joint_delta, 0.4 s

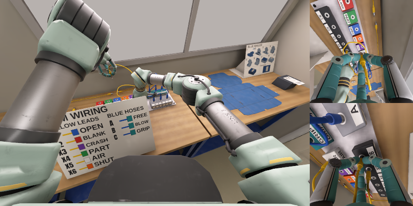R joints 86 -6 -99 54 -118 83 74, 607 101 60, 18 11 -98, -80 59 -8, 7, tips 0 -12 143, 10 6 142, -10 5 142. L joints 119 -13 130 61 34 89 -31, 651 262 259, 17 -12 -98, 84 53 9, 7, tips 0 13 144, 10 -5 143, -10 -5 143. Torso joints 392. Base. Head 0 46. Camera 105 0 578, 69 0 -72, 0 -100 0

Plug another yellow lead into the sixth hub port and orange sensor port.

R505501500502502504499511t500523485i472484476m528485476 L501500500501500500499516t500474482i473519475m528520474 B500500500
